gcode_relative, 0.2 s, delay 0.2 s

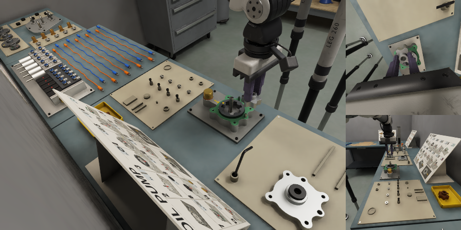R 557 217 129, 0 1 -100, 99 11 0, 23. Base. Camera 923 521 527, -28 -65 -71, -85 51 -13

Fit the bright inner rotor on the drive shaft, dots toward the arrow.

G91 G1 X4.7 Y-16.4 Z-6.8 A-0.2 B-0.4 C1.7 S14.6
